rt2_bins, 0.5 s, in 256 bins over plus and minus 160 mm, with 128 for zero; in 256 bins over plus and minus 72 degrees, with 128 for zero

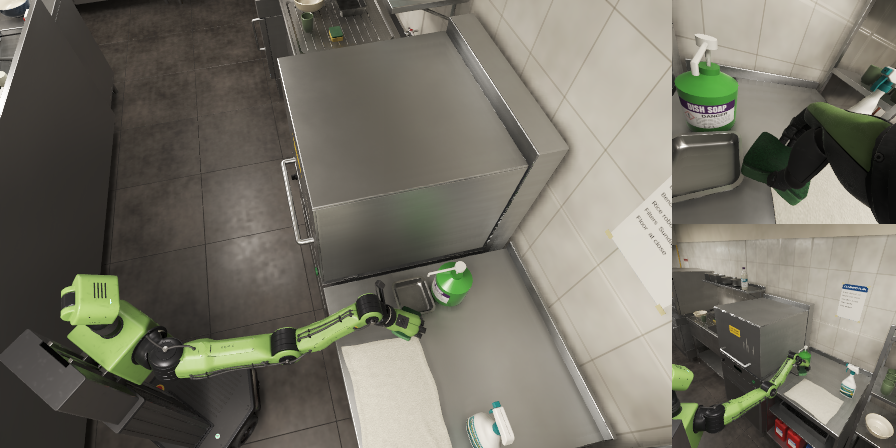R 564 -705 125, 27 -3 -96, 19 -98 8, 44, tips 16 12 125, 21 72 126, 4 72 126, -13 68 122. Camera 99 -766 1403, 44 30 -85, 53 -84 -3

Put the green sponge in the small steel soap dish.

0 208 155 104 112 122 156 178 128 128 128 128 128 128 128 128 128 128 128 128
